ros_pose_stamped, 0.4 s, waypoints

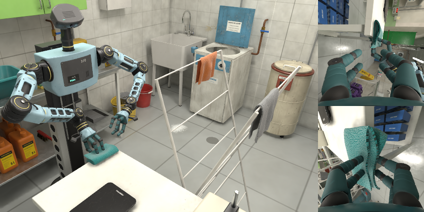R 427 -152 866, 71 0 -70, -70 0 -71, 22, tips 19 -23 129, 19 16 128, -19 15 128, -19 -23 130. L 381 11 893, 29 -91 -31, 10 -29 95, 40, tips 19 28 132, 19 -28 131, -19 -28 131, -19 28 131. Camera 1311 -775 1701, -54 69 -48, 78 63 2
right_pose: {position: {x: 0.4272, y: -0.1521, z: 0.8660}, orientation: {x: -0.653, y: 0.652, z: -0.272, w: 0.274}}
right_gripper: {position: 0.0223}
right_thumb: {thumb_x: 0.0187, thumb_y: -0.0228, thumb_z: 0.1295}
right_index: {index_x: 0.0186, index_y: 0.0158, index_z: 0.1281}
right_middle: {middle_x: -0.0186, middle_y: 0.0150, middle_z: 0.1281}
right_ring: {ring_x: -0.0186, ring_y: -0.0229, ring_z: 0.1295}
left_pose: {position: {x: 0.3808, y: 0.0108, z: 0.8928}, orientation: {x: 0.798, y: 0.127, z: 0.089, w: 0.582}}
left_gripper: {position: 0.0400}
left_thumb: {thumb_x: 0.0185, thumb_y: 0.0284, thumb_z: 0.1315}
left_index: {index_x: 0.0186, index_y: -0.0278, index_z: 0.1312}
left_middle: {middle_x: -0.0186, middle_y: -0.0276, middle_z: 0.1311}
left_ring: {ring_x: -0.0186, ring_y: 0.0279, ring_z: 0.1311}

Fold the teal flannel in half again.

right_pose: {position: {x: 0.4334, y: -0.1522, z: 0.8677}, orientation: {x: -0.654, y: 0.653, z: -0.270, w: 0.271}}
right_gripper: {position: 0.0000}
right_thumb: {thumb_x: 0.0186, thumb_y: -0.0093, thumb_z: 0.1265}
right_index: {index_x: 0.0186, index_y: 0.0027, index_z: 0.1240}
right_middle: {middle_x: -0.0186, middle_y: 0.0040, middle_z: 0.1240}
right_ring: {ring_x: -0.0186, ring_y: -0.0028, ring_z: 0.1243}
left_pose: {position: {x: 0.3813, y: 0.0107, z: 0.8928}, orientation: {x: 0.798, y: 0.127, z: 0.089, w: 0.582}}
left_gripper: {position: 0.0406}
left_index: {index_x: 0.0186, index_y: -0.0286, index_z: 0.1311}
left_middle: {middle_x: -0.0186, middle_y: -0.0276, middle_z: 0.1310}
left_ring: {ring_x: -0.0186, ring_y: 0.0280, ring_z: 0.1310}
